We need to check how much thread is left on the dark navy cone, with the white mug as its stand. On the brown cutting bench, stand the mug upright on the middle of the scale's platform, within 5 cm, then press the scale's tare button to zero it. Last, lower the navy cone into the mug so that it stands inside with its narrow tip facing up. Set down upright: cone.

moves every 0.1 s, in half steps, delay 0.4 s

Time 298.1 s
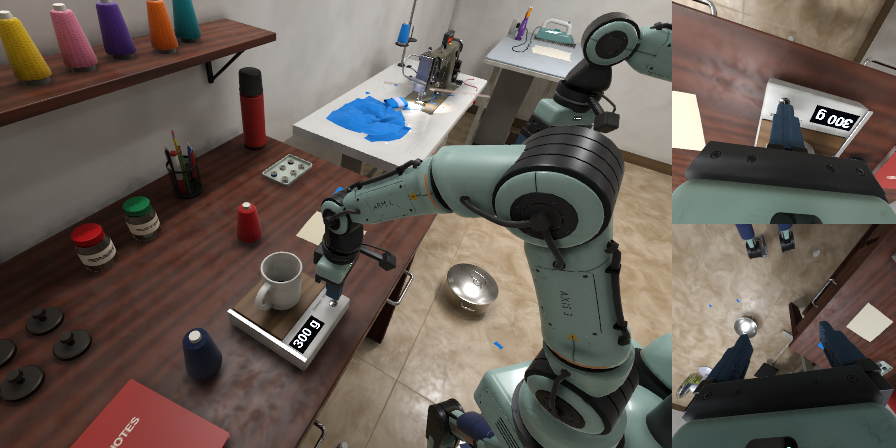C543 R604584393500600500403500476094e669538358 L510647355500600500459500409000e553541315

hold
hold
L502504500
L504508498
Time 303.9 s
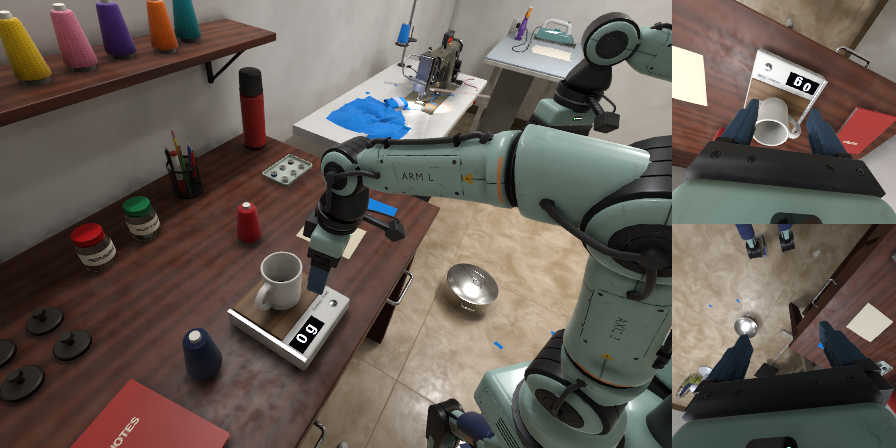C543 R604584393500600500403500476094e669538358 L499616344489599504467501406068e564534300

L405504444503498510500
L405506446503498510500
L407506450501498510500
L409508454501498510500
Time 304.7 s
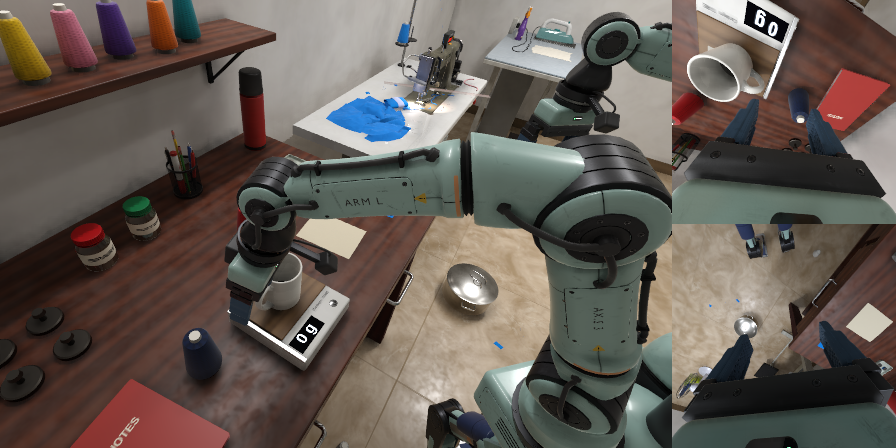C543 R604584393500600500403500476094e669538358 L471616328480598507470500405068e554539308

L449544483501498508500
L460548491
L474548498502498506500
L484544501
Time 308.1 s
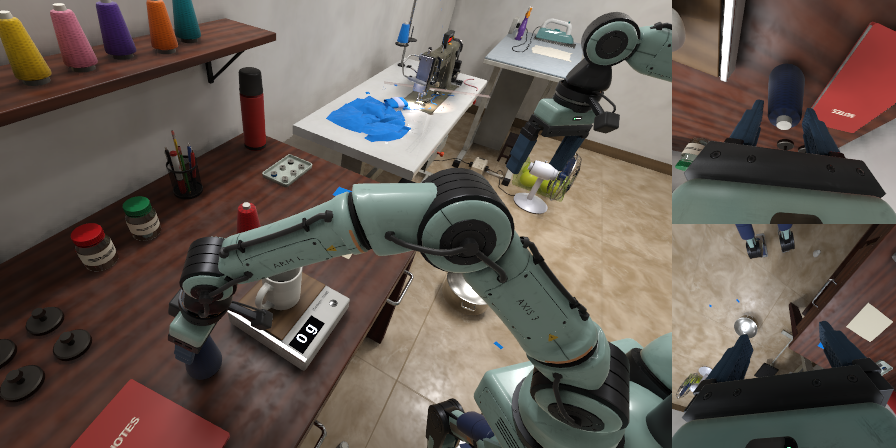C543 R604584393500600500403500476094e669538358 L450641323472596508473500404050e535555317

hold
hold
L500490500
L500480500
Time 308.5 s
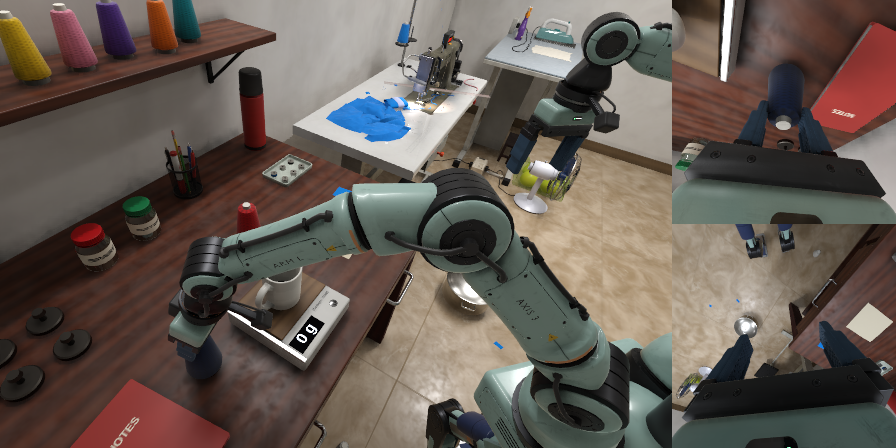C543 R604584393500600500403500476094e669538358 L450641323472596508473500404043e535555317

L498468498
L500460498
L500454498
L502448500
L502444502
L502442502
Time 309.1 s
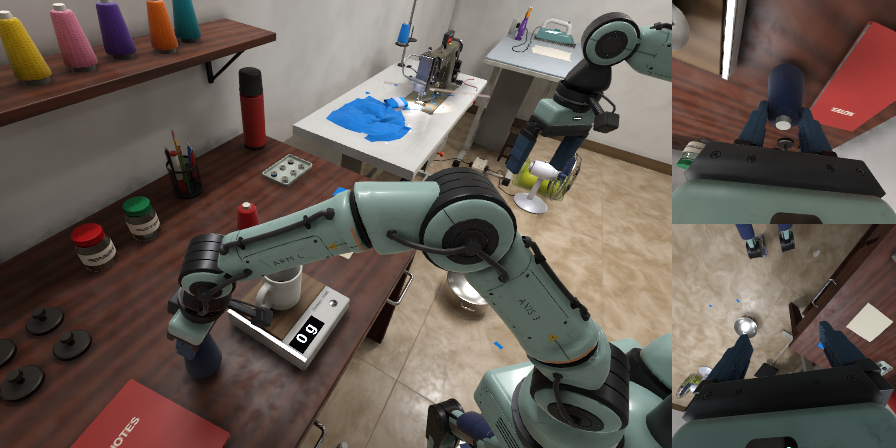C543 R604584393500600500403500476094e669538358 L450639323472596508473500404043e536555317

L502438500
L502434500
L504430502
L504428504
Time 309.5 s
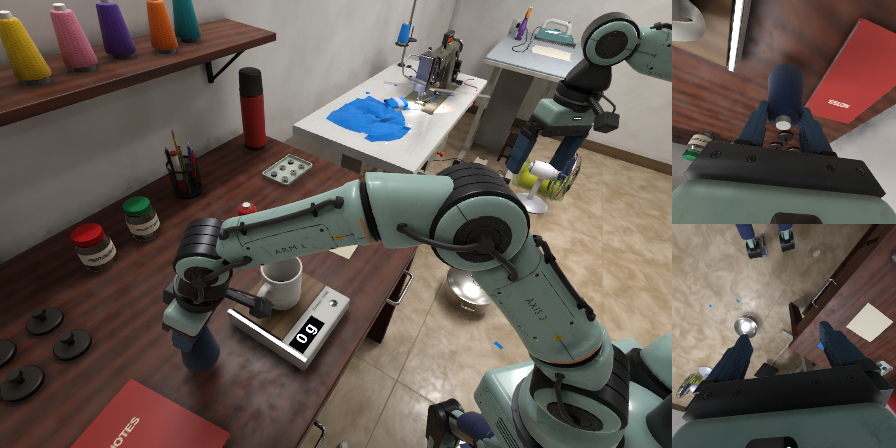C543 R604584393500600500403500476094e669538358 L450631323472596508473500404043e538553316

L506426504
L508426505
L509424509
L513422515
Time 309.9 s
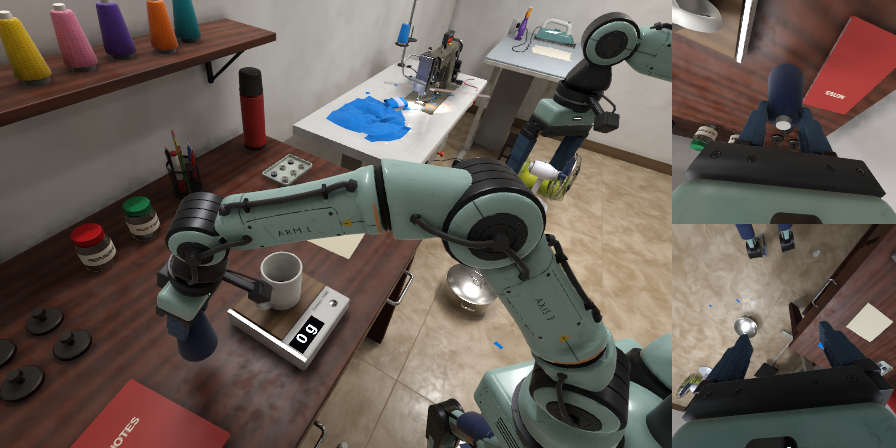C543 R604584393500600500403500476094e669538358 L450620323472596508473499404043e541550315

L521426523
L530432530
L539446541502500500500
L549458547
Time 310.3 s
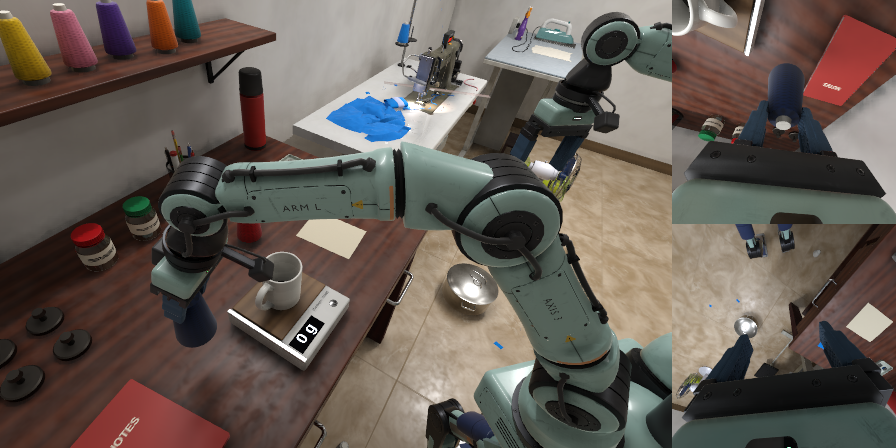C543 R604584393500600500403500476094e669538358 L451609324472596508473500404043e543548314

L553472553
L554482560
L554486560
L554488560
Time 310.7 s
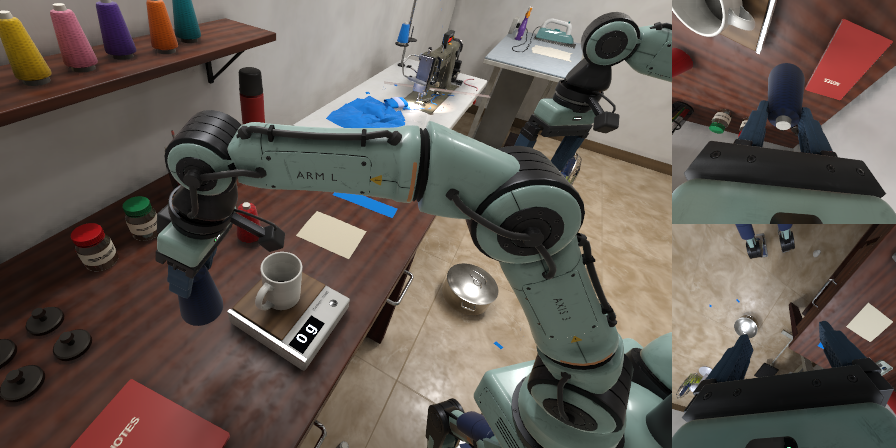C543 R604584393500600500403500476094e669538358 L456599329472596508473500404043e547544313

L553490555
L551494555
L551500553
L551502551
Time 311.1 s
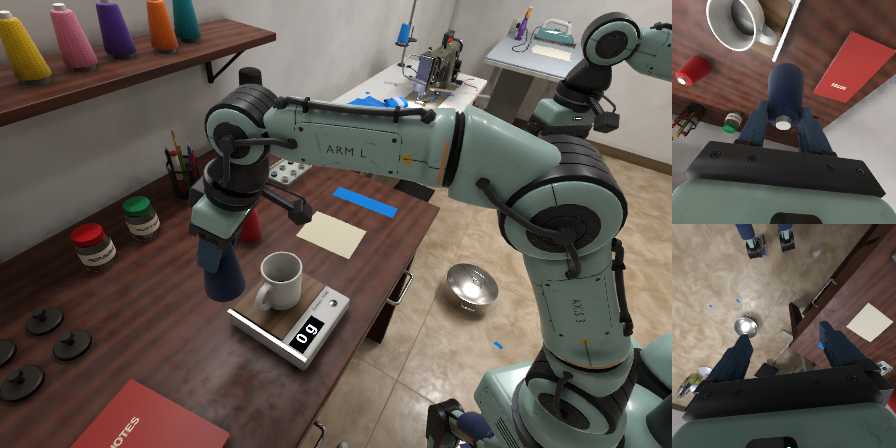C543 R604584393500600500403500476094e669538358 L464596338471595508473500404043e553540310

L549504549
L547504545
L543506543
L538510538
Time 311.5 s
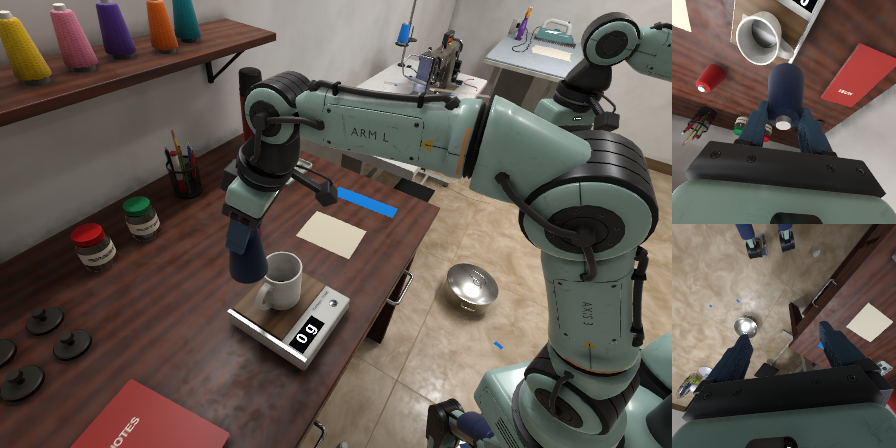C543 R604584393500600500403500476094e669538358 L471595345472596508473500404043e556538309

L530516534
L522522525
L513528515
L508530505
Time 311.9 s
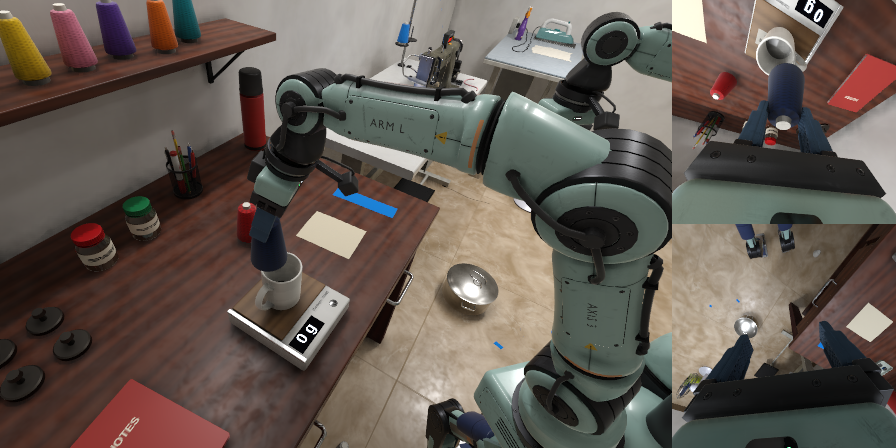C543 R604584393500600500403500476094e669538358 L479596353472596508473500404043e558537307

L504522500
hold
L500504498
hold
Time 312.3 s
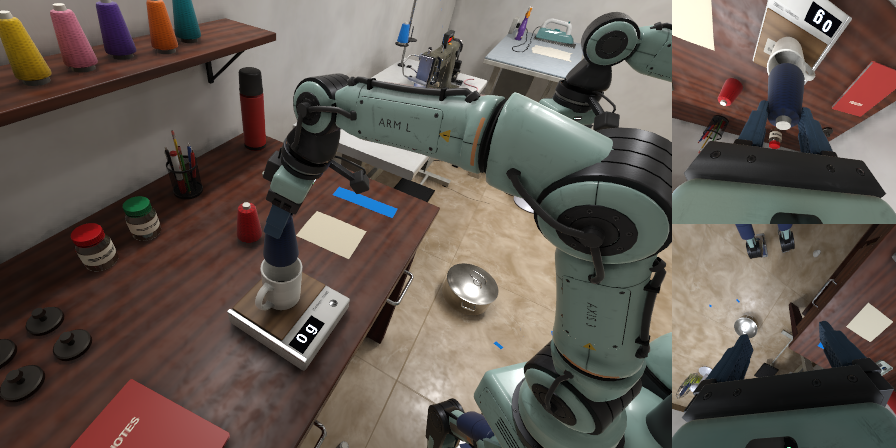C543 R604584393500600500403500476094e669538358 L482599357472596508473500404043e558537307

hold
L500500500
hold
L500502500
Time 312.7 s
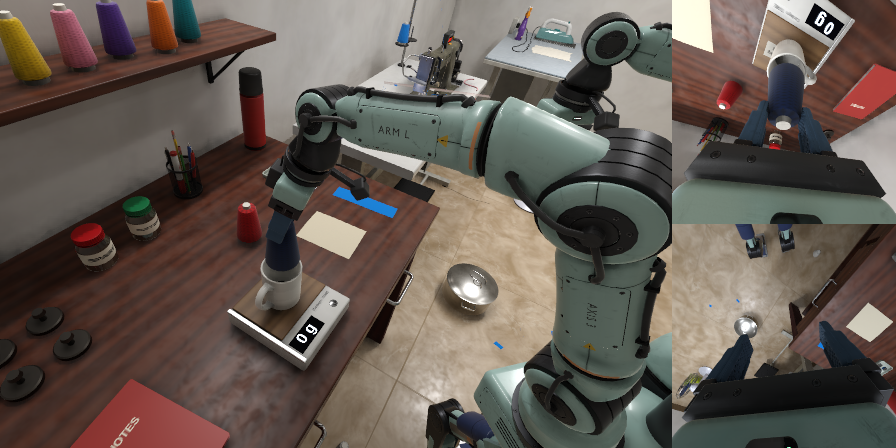C543 R604584393500600500403500476094e669538358 L483602357472596508473500404043e559537307

L498506500
L496510500
L496512500
L498512500
L498512500
L500512500
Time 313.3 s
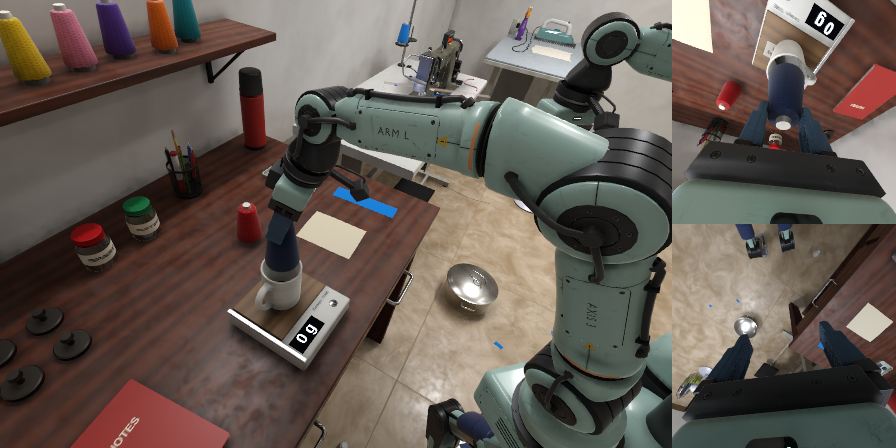C543 R604584393500600500403500476094e669538358 L482602357472596508473500404043e558537307

L500512498
L500512498
L498512498
L498512500
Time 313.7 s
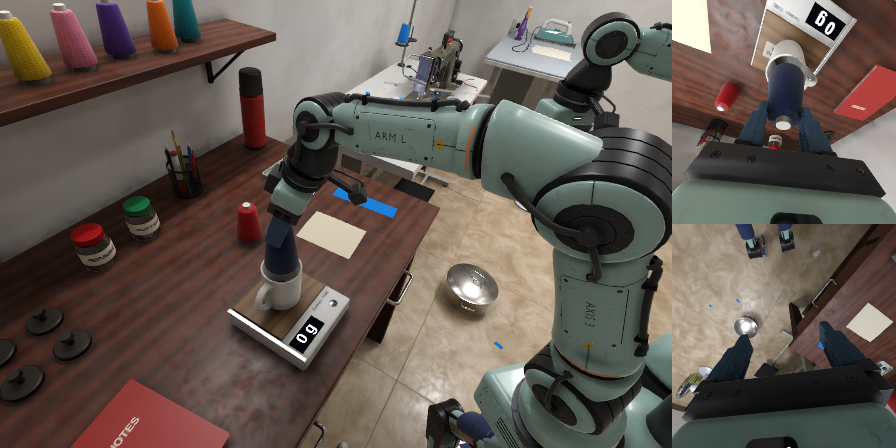C543 R604584393500600500403500476094e669538358 L482604357472596508473500404043e558537307

L500514500
L500514502
L500514502
L500514500
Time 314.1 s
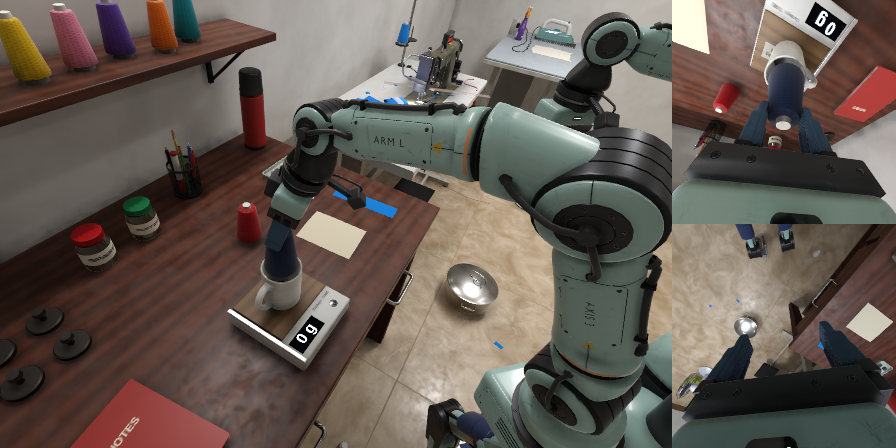C543 R604584393500600500403500476094e669538358 L482606356472596508473500404043e558537307

L500514500
L502510498
hold
hold
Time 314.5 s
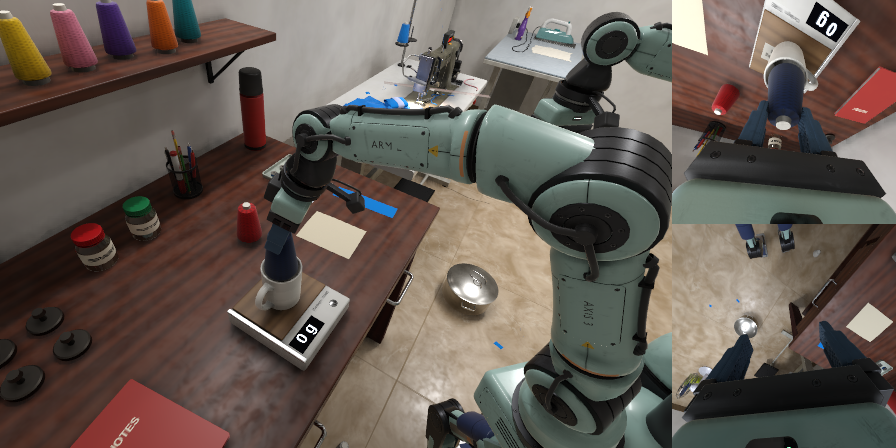C543 R604584393500600500403500476094e669538358 L482608357472596508473500404043e557537308

hold
L500500500
L500504502
L500510502
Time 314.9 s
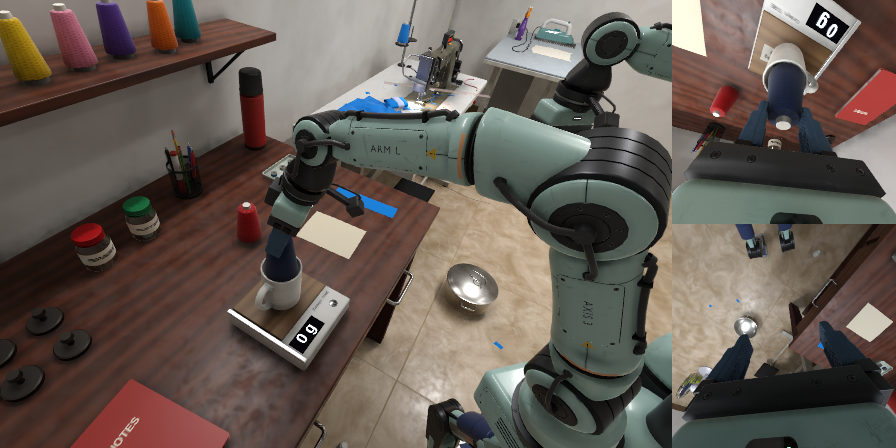C543 R604584393500600500403500476094e669538358 L482610356472596508473500404043e557537308

L500514502
L500518502
L500516502
L502516500
L502516502
L502516502
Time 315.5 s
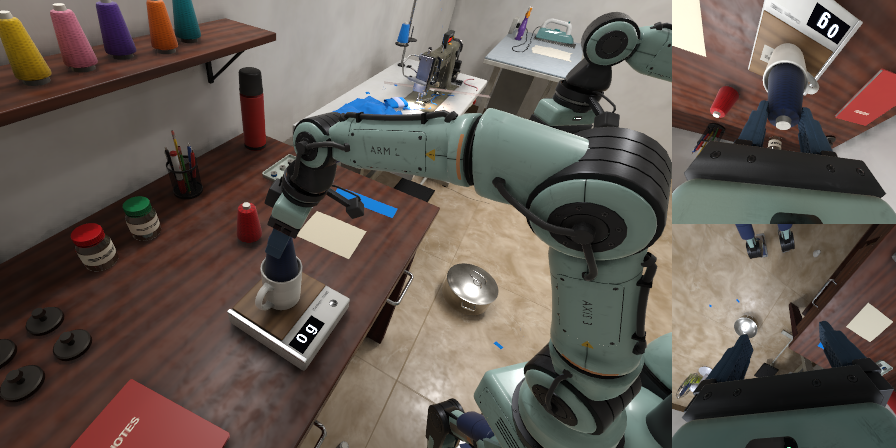C543 R604584393500600500403500476094e669538358 L482611357472596508473500404043e557538308

L500516502
L498514500
L498514500
L500516500
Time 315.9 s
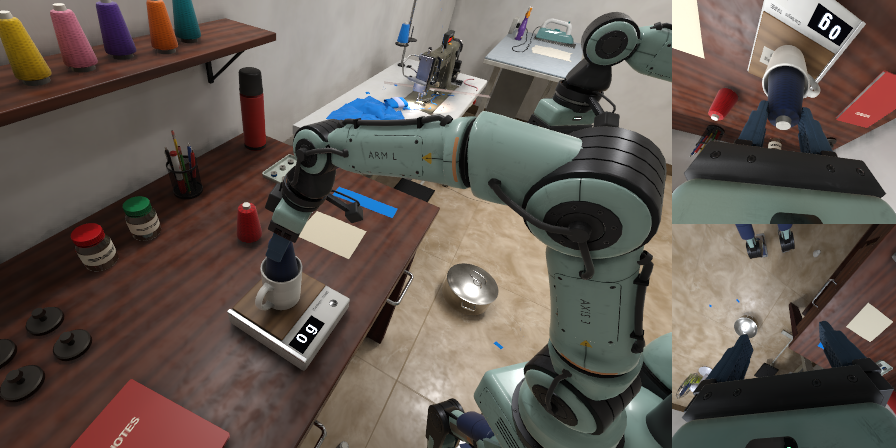C543 R604584393500600500403500476094e669538358 L482614357472596508473500404043e557538309

L500516500
L500516498
L500516498
L502516500
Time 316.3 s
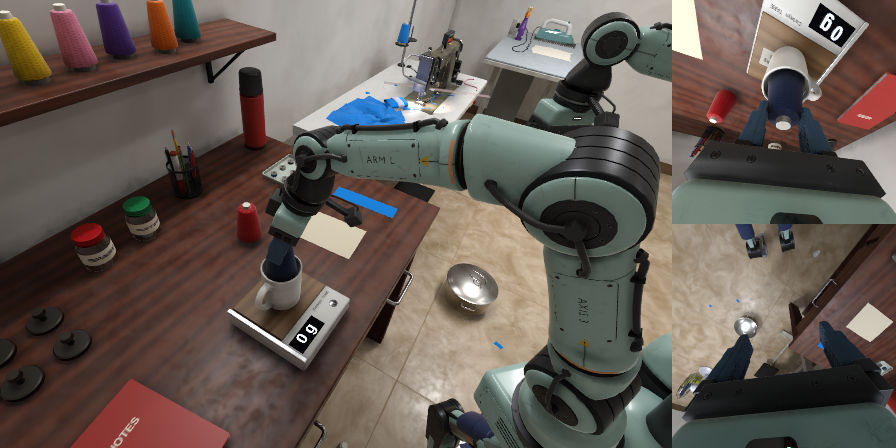C543 R604584393500600500403500476094e669538358 L482616357472596508473500404043e556538310

L502518500
L502518500
L500516500
L500514500
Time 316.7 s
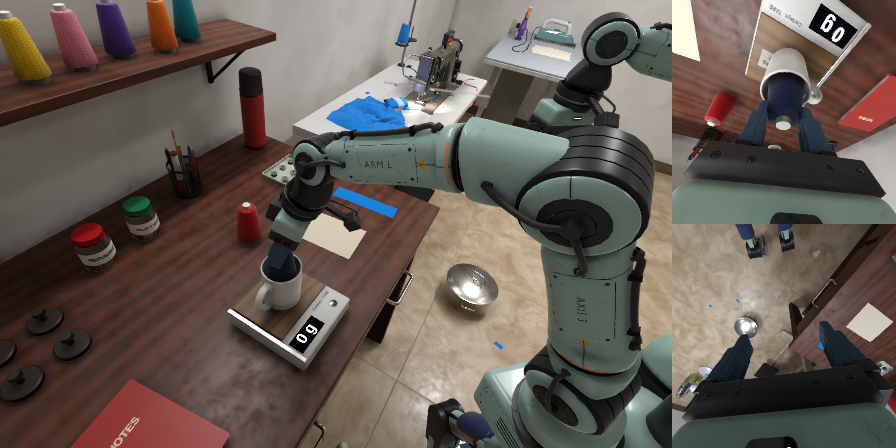C543 R604584393500600500403500476094e669538358 L482619357472596508473500404043e556538310

L500514500
L500514500
L500516500
L500516500
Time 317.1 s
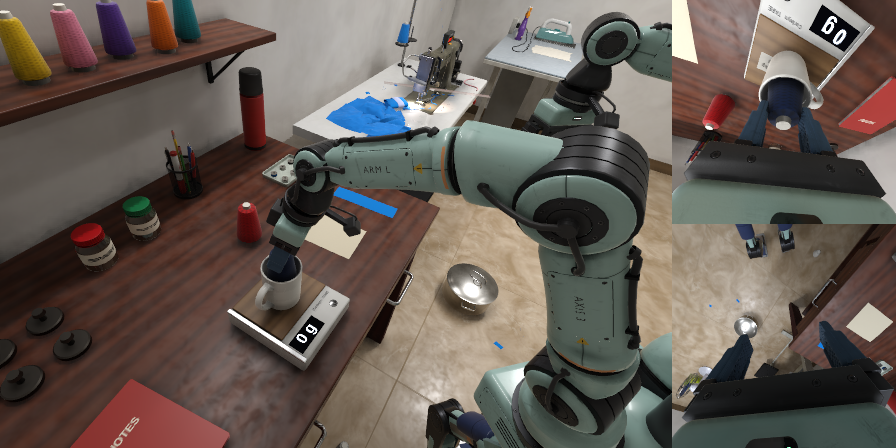C543 R604584393500600500403500476094e669538358 L482622357472596508473500404043e555539311

L500514500
L502512500
L502510500
hold
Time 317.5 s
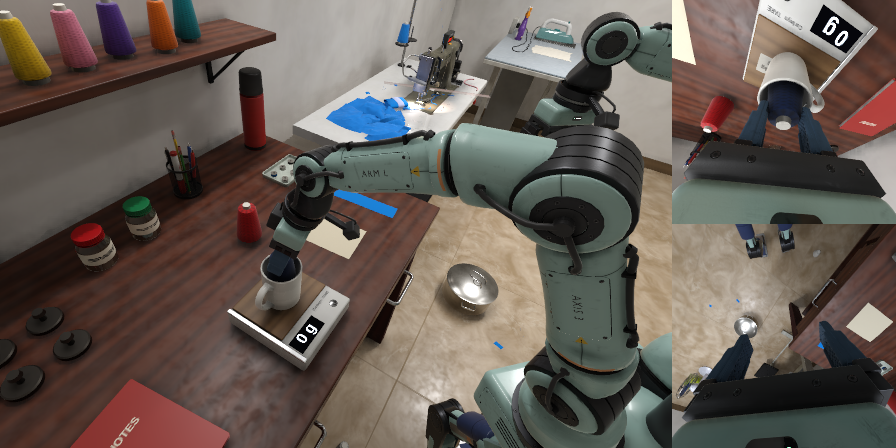C543 R604584393500600500403500476094e669538358 L482624357472596508473500404043e555539312

L500506500
L500506500
L498506500
L498506500
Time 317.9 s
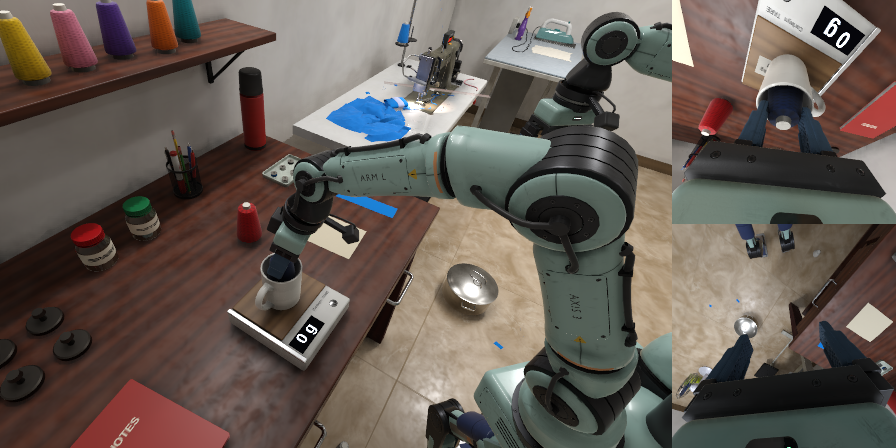C543 R604584393500600500403500476094e669538358 L482626357472596508473500404043e555539312

L498504500
L500504500
L500506500
L500500500
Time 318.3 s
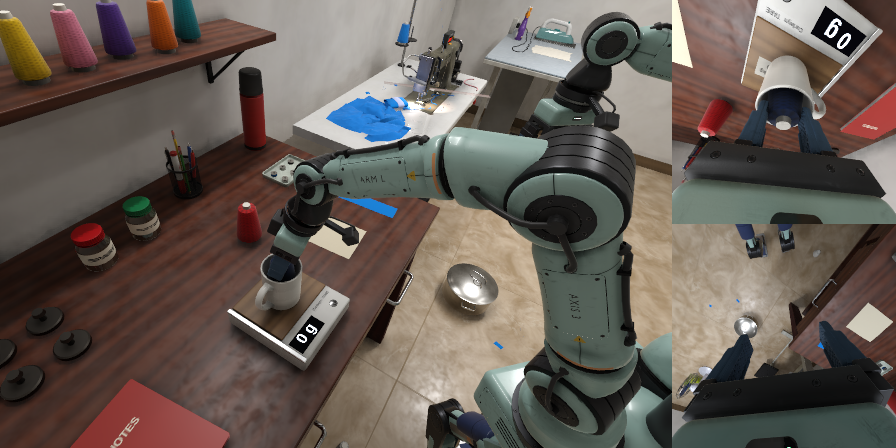C543 R604584393500600500403500476094e669538358 L482627357472596508473500404043e554540313

hold
hold
hold
hold
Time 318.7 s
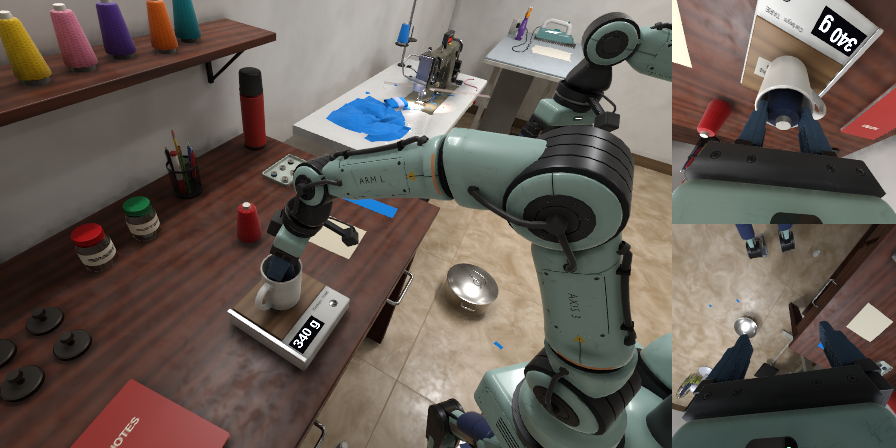C543 R604584393500600500403500476094e669538358 L482627357472596508473500404043e554540313

hold
L500500500500500500514
L500500500500500500505
hold
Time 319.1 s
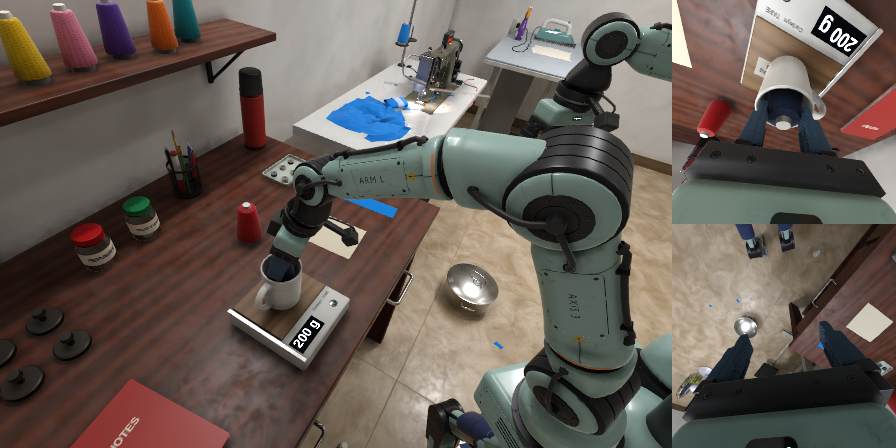C543 R604584393500600500403500476094e669538358 L482627357472596508473500404043e554540313

hold
hold
hold
hold
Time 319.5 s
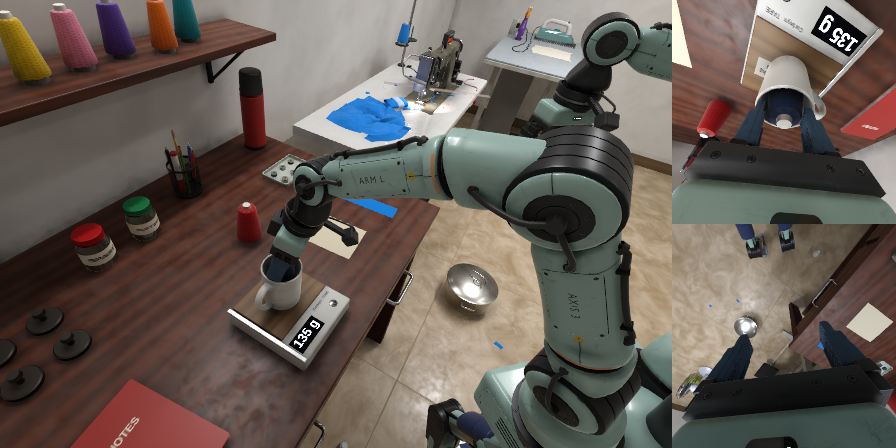C543 R604584393500600500403500476094e669538358 L482627357472596508473500404048e554540313

hold
L500490498
L498478498
L498462498
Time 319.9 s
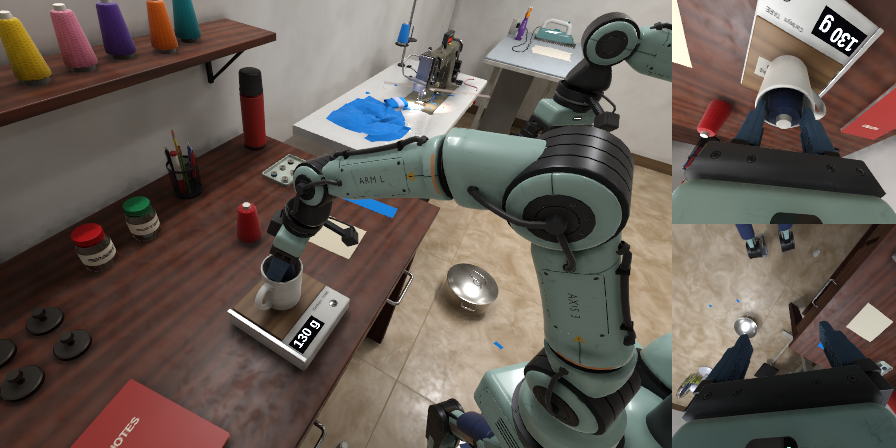C543 R604584393500600500403500476094e669538358 L482627357472596508473500404048e554540313

L500454500
L502454500
L502460500
L500472500
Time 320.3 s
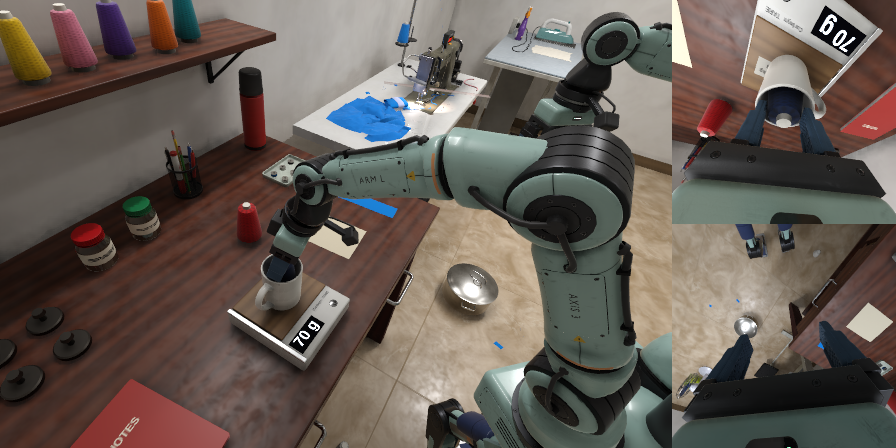C543 R604584393500600500403500476094e669538358 L482626357472596508473500404048e555539312

hold
hold
hold
hold
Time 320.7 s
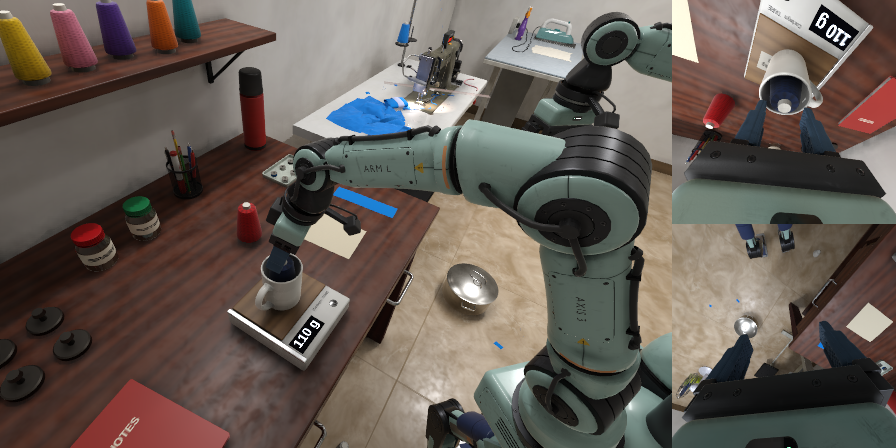C543 R604584393500600500403500476094e669538358 L482619357472596508473500404048e556538310

L504484498500500498540
L510468497498500496540
L516446497499500492531
L524432496497500488500
L537424492497500486500
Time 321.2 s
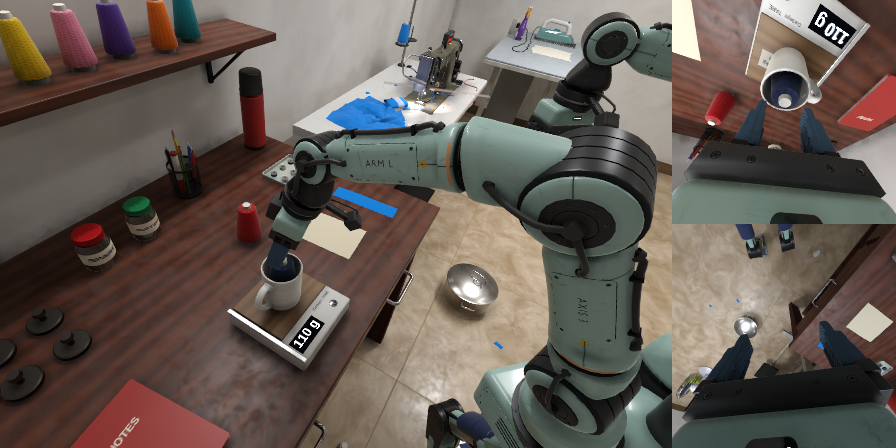C543 R604584393500600500403500476094e669538358 L482618357472596508473500404048e556538310

L551424487495500484500
L569434484495500484500
L581444483495500484500
L587458484495502484500
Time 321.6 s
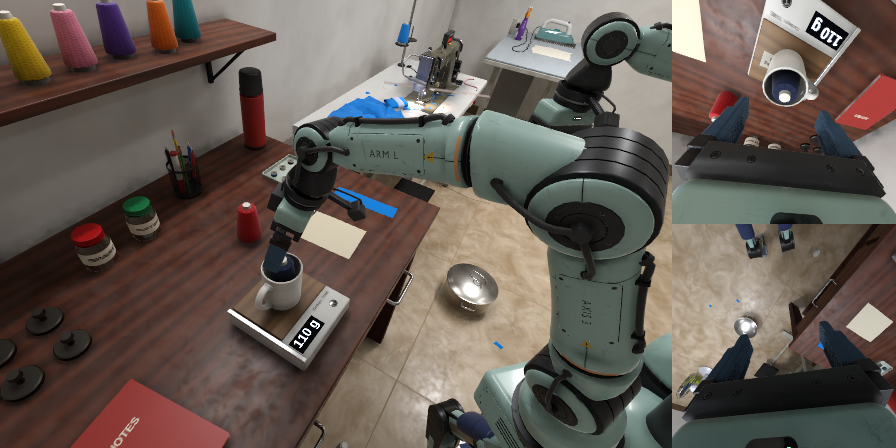C543 R604584393500600500403500476094e669538358 L484610356476597507473500404094e558537308

L585466483495500486500
L575472487495500488500
L565478490497500490500
L543484493
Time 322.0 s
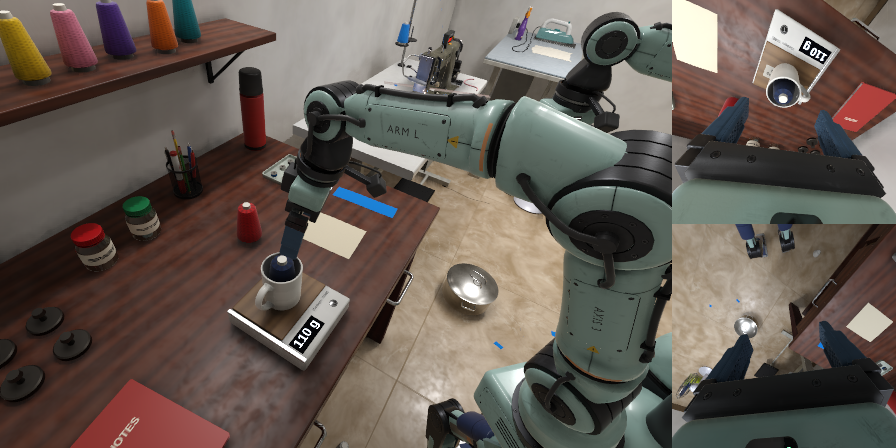C543 R604584393500600500403500476094e669538358 L493601354483598505473500404094e561536304

L524492496
hold
L504500500500500498500
hold
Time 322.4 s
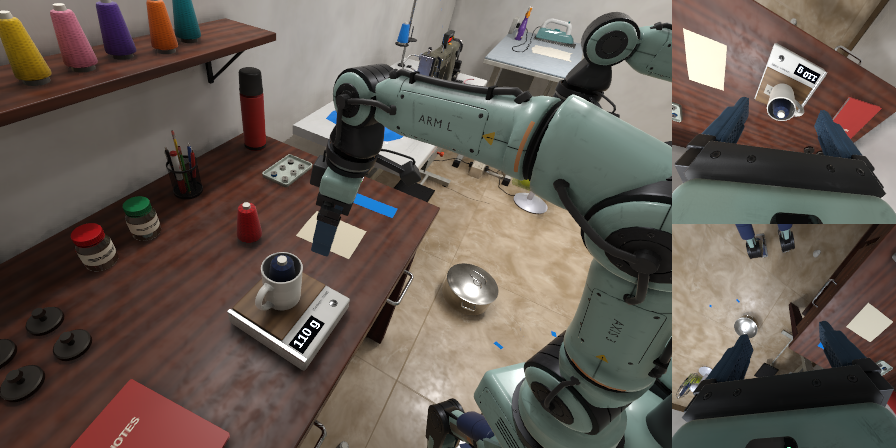C543 R604584393500600500403500476094e669538358 L506595352490599503472500404094e565534297

hold
hold
hold
hold
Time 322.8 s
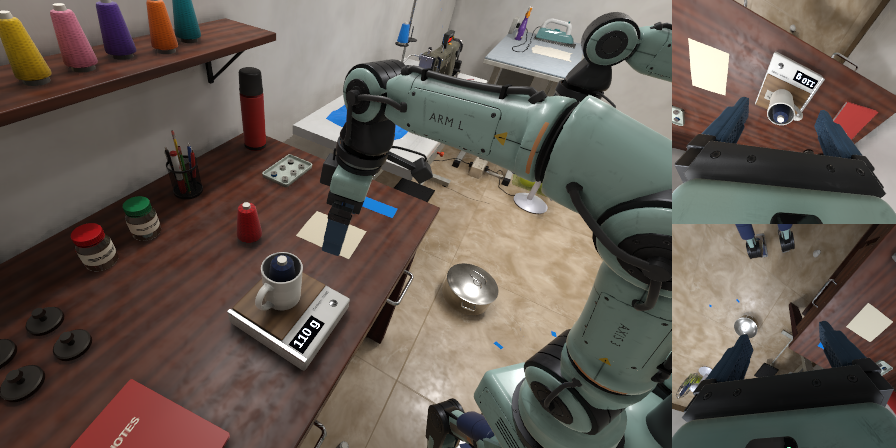C543 R604584393500600500403500476094e669538358 L508595351491600503472500404094e565534296

hold
hold
hold
hold
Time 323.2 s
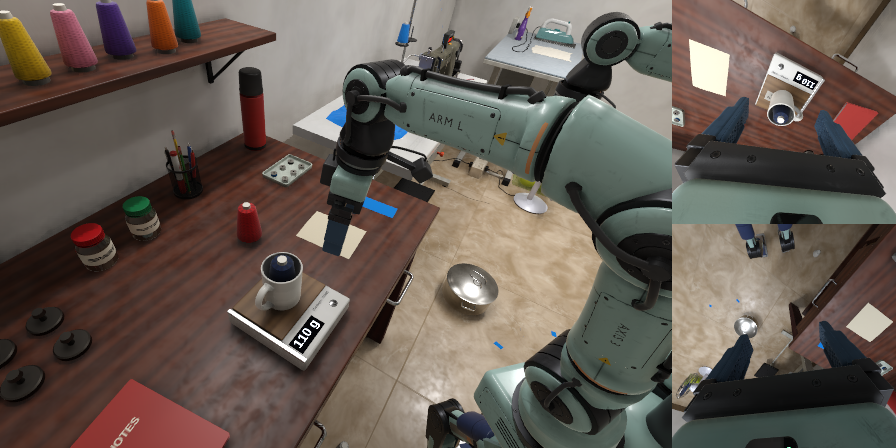C543 R604584393500600500403500476094e669538358 L508595351491600503472500404094e565534296

hold
hold
hold
hold
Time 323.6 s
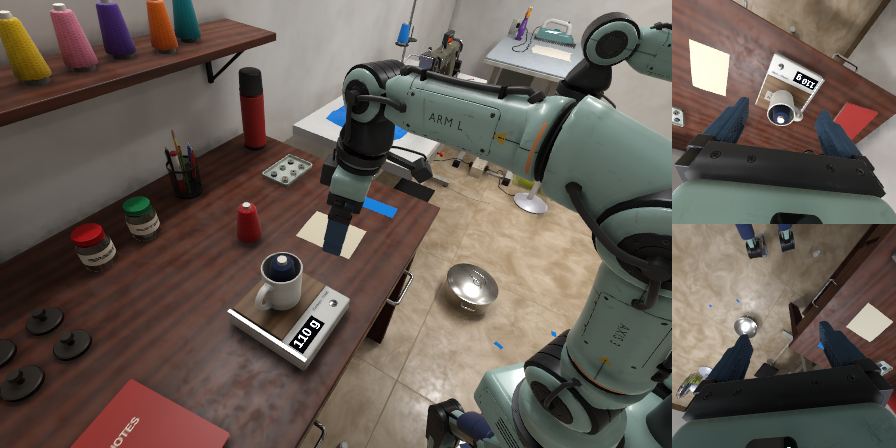C543 R604584393500600500403500476094e669538358 L508595351491600503472500404094e565534296

done
